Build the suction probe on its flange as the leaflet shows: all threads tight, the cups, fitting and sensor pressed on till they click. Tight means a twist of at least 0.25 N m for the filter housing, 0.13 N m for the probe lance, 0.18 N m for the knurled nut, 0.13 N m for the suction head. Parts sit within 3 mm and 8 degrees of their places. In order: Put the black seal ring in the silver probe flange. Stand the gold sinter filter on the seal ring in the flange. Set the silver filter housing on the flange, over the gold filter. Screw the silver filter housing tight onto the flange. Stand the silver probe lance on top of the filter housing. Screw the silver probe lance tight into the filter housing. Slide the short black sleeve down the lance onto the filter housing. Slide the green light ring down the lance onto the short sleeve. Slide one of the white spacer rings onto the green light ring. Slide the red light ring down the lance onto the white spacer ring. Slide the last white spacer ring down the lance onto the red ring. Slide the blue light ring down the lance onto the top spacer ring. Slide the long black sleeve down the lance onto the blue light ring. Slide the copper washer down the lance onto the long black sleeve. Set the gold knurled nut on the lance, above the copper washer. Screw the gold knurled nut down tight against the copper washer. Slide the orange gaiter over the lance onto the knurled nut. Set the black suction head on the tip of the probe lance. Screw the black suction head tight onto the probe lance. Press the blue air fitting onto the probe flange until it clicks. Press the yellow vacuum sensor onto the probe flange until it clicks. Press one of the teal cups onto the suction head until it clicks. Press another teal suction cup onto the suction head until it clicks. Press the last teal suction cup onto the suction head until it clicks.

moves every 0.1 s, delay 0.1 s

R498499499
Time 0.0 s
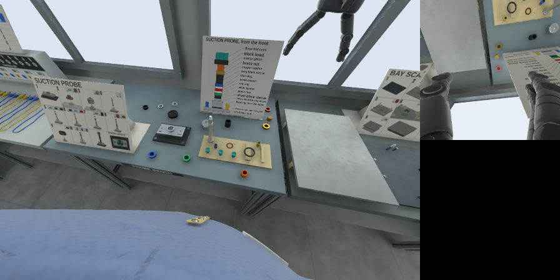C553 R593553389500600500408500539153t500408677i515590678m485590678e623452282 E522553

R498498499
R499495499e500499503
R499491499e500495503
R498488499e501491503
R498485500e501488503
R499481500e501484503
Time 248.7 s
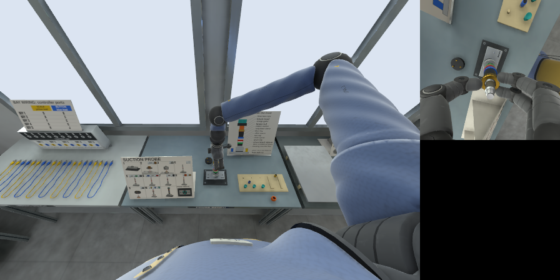C549 R507688367500600500513500401026t500474658i515522660m485522660e602552371 E491548

R499499499500546499500
R499499499500542500500e505509498
R499499499500540500500e503501499
R499499499500540500500e501500499
R499499499500540500500
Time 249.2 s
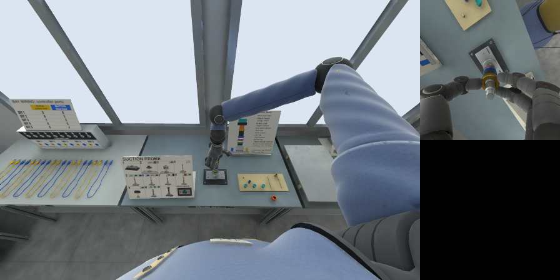C549 R507686367500600500436500423026t500474658i515522660m485522660e604555371 E491548

R499499499500541500500e504506498
R499499499500541500500
R499499499500536500500
R499499499500522500500
R499499499500509499500
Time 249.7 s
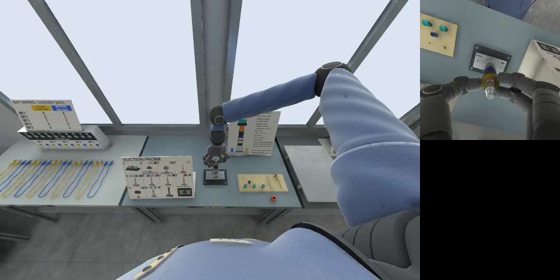C549 R507688367499600500401499484026t500474658i515522660m485522660e605559370 E491548

hold
R499499499500500500500
hold
R499499499i500494498m500493496
R499499499500503500500t500508497i500493498m500491496
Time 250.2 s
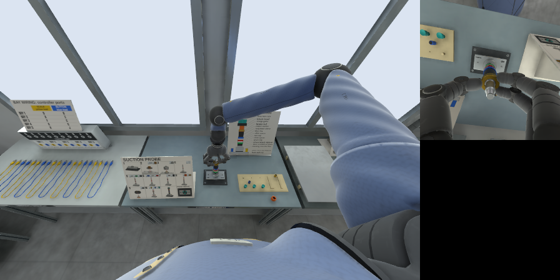C549 R507688367500600500400500491026t500474658i515522660m485522660e606559370 E491548

R499499499500513500500t500510496i500492497m500490495
R499499499500521499500e501502500
R499499499500516499500
hold
hold
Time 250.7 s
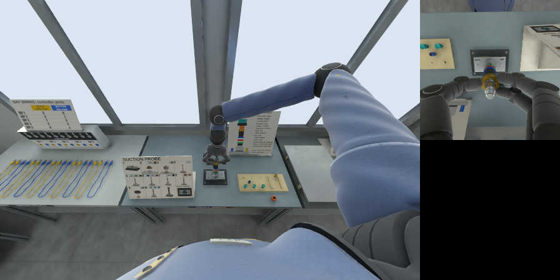C549 R507687367500600500401500511025t500474658i515521660m485522660e605559370 E491548

hold
R499499499500502500500t500507498i500494498m500493497
R499499499500504500500t500502499i500498499m500498499
R499499499501505500500t500499500i500501500m500501500
R499498499501504500500t500498500i500503500m500502500
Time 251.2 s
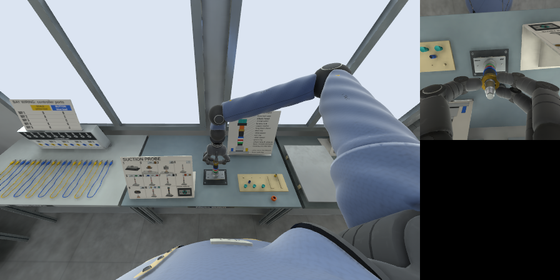C549 R507687367500600499401500515026t500473658i515521660m485522660e606559370 E491548

R499492499500503500500t500497500i500504500m500504500
R499483499t500495500i500506500m500506500
R499472499i500506500m500506500
R501466497t500498500e506476498
R513466492e514463494
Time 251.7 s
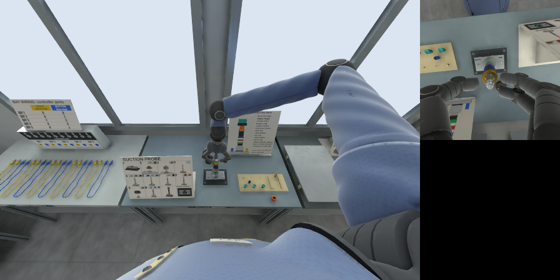C549 R507679366499600500402499518038t500468658i515528660m485529661e607556369 E491548

R527475485e525466488
R540490480e538485481
R546503477t500502501i500499500m500499500e547501476
R548514477499499500500e549511473
R548518478
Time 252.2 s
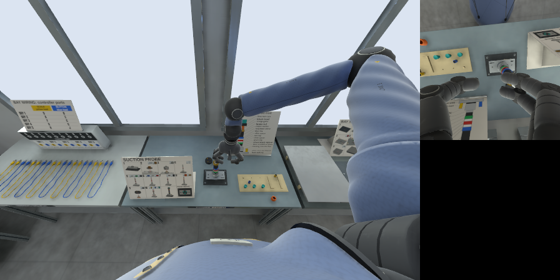C549 R525673358499600500402499518038t500469658i515529660m485530661e621545362 E491548

R547520478500499499500
R547522478
R546524479500499499500e546516464
R546524480500499500500e545512460
R546526479500499500500
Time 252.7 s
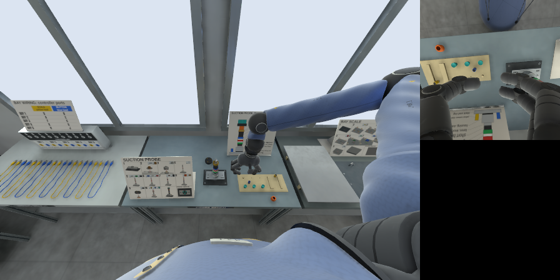C549 R550686347500600500401500516036t500470659i515529660m485529660e644554346 E491548

R545527480501499500500
R545527481
R545527481500499500500
R545528480500499500500e534509452
R544528481e532506453
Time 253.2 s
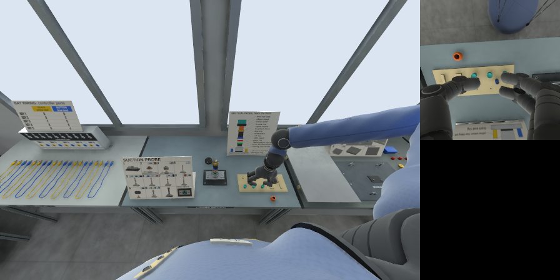C549 R574701337499600499401500514036t500470659i515529660m485529660e665561324 E491548

R542527481501499500500e529506453
R541526481
R536523484e521509457
R530520486500499500500e518510461
R522515490e513508470
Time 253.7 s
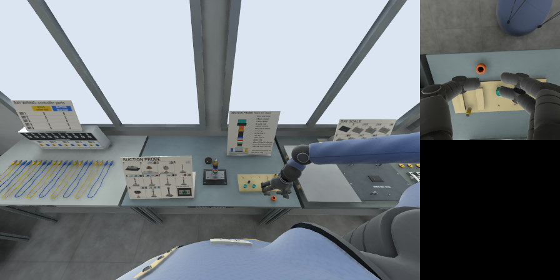C549 R595715329500600500401500513036t500470659i515529660m485529660e678564302 E491548

R515511492e507506480
R507506496
hold
hold
hold
hold
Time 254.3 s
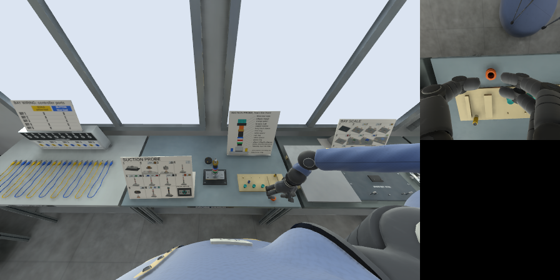C549 R601719326500600500401500512036t500470659i515529660m485529660e681566293 E491548

hold
hold
R499498500
hold
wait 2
R499506500
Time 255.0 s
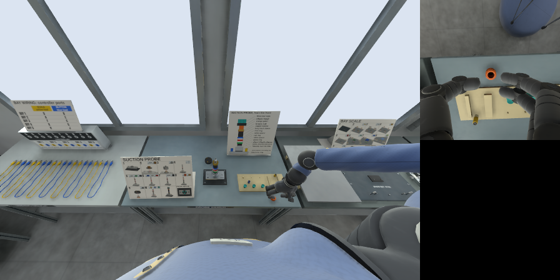C549 R601719327500600500401500512036t500470659i515529660m485529660e681566293 E491548

R499514501501500499500
R499521501
R498523501
R499523499
R499519499t500503500i500496500m500495500
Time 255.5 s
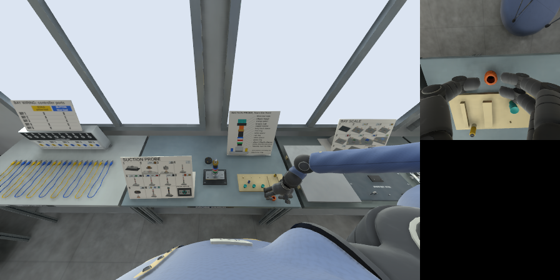C549 R601729327501600500401501512036t500470659i515529660m485529660e679570298 E491548

R499513499t500504500i500495500
R499508499i500495500m500494500
R499503499t500503500i500495500m500494500
R499500499t500503500i500495500m500495500
Ri500495500m500494500
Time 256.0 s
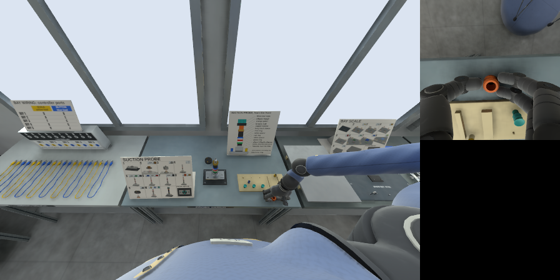C549 R601735327501600500401501512026t500474659i515523660m485522660e677574301 E491548

Rt500504500i500495500m500494500
Ri500495500m500494500
Rt500499499i500495500m500500499
Rt500501498i500499499m500498498
Rt500504497i500498498m500497498
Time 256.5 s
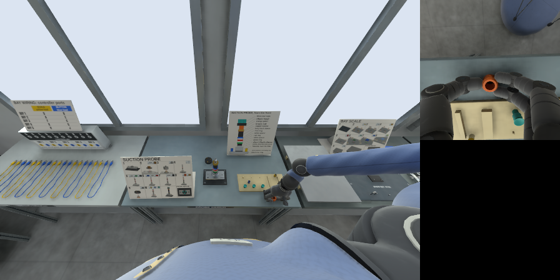C549 R601735327500600500401500512020t500475660i515517661m485518661e677574301 E491548

R499498499
R499491499m500496499
R498484500t500504499i500497499e504490496
R490478505500495500500
R481475511500490500500
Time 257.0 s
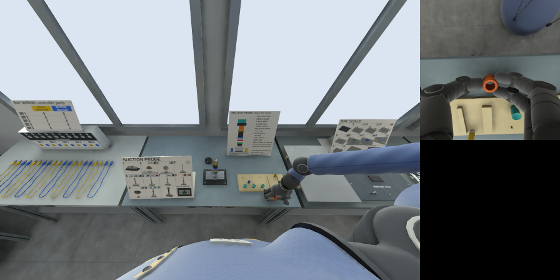C549 R600731328500600501401500511019t500477658i515518660m485517660e677572300 E491548

R471472515500485500500
R465469519500481499500
R460468519500479499500t500505498i500496498m500495498
R458467519500478499500e480494536
R457467517500478499500e477493538
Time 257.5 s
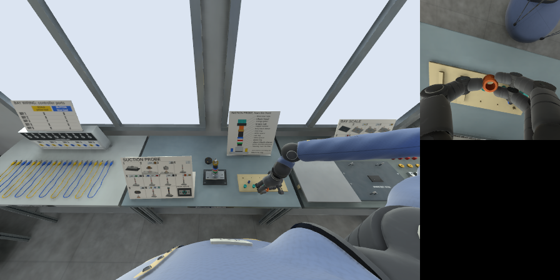C549 R584716337500600501402500480018t500477658i515518660m485517661e672570310 E491548

R456467516500478499500e475492539
R455467515499478500500e473491538
R456468515499478500500e471490537
R456468514500478499500e469490537
R455468515500478499500e466487538
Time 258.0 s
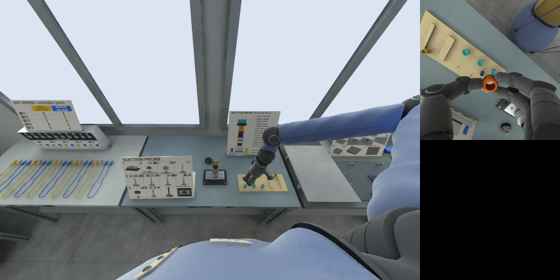C549 R561699346500600501418500443018t500477658i515518660m485517661e659566331 E491548

R455468515500478500500e465484535
R454468515500477500500
R455468514500478500500
R455469515500478500500
R455469515500478500500
